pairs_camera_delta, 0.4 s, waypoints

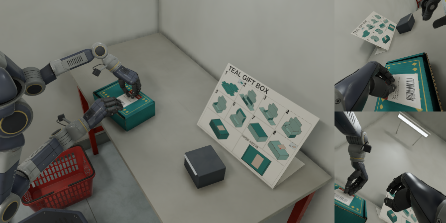R -199 -15 1247, 71 -5 70, 33 -86 -40, 16, tips 15 32 124, 21 62 125, 4 62 125, -12 63 121, -27 65 109. L -162 -73 1428, 8 75 66, -95 -14 28, 4, tips 15 -37 124, 21 -56 126, 4 -56 126, -12 -56 122, -28 -59 109. Base. Camera 1774, 0 -75 -66

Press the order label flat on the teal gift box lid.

R: position x=+0 y=+0 z=+0 grip=+1 thumb thumb_x=+0 thumb_y=+0 thumb_z=+0 index index_x=+0 index_y=+1 index_z=+0 middle middle_x=+0 middle_y=+0 middle_z=+0 ring ring_x=+0 ring_y=+0 ring_z=+0 little little_x=+0 little_y=+0 little_z=+0 | L: position x=-15 y=+15 z=-8 rotation rx=-0.3 ry=-0.2 rz=+0.4 grip=+6 thumb thumb_x=+4 thumb_y=+6 thumb_z=+2 index index_x=+0 index_y=+0 index_z=+0 middle middle_x=+0 middle_y=+0 middle_z=+0 ring ring_x=+0 ring_y=+0 ring_z=+0 little little_x=+0 little_y=-1 little_z=+0 | base forward=+0 left=+0 turn_left=+0.0
